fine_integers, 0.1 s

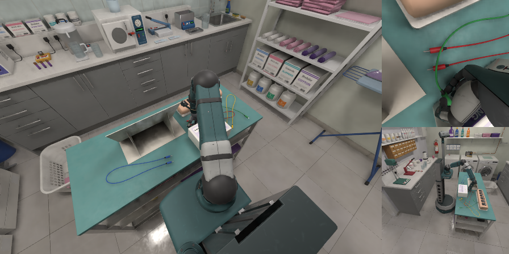R 489 -153 31, -40 67 -62, 3 -67 -74, 3, tips 17 33 106, 18 58 108, 7 43 74. Base. Head -31 53. Camera 4 135 812, 52 -31 -80, -51 -86 0
48884,-15258,3100,-22693,-2470,4602,278,1738,3279,10641,1833,5770,10796,651,4345,7421,0,0,0,-5374,9257

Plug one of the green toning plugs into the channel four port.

48880,-15292,3125,-22677,-2445,4605,0,1786,3627,10440,1883,5520,10593,649,4351,7334,-18,0,-5,-5369,9259
